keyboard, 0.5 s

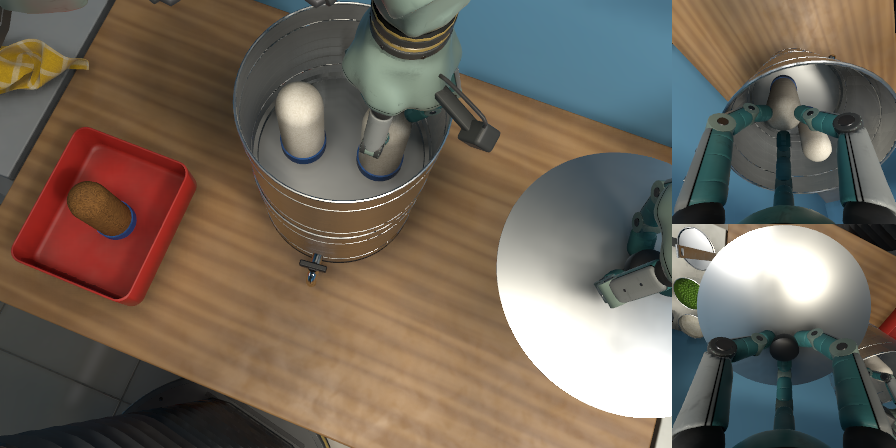R 237 433 77, 0 100 0, -84 0 54, 22, tips 0 -20 146, 17 12 146, -14 9 146. L 55 519 243, -1 100 0, -38 0 -93, 30, tips 0 22 146, 20 -12 146, -20 -12 146. Camera 797, 1 97 25, 100 -1 0

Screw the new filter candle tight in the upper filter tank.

R> x15 L> a1 r10 w1 q20 z7 thumb 0 4 0 index 2 -1 0 middle -2 -1 0
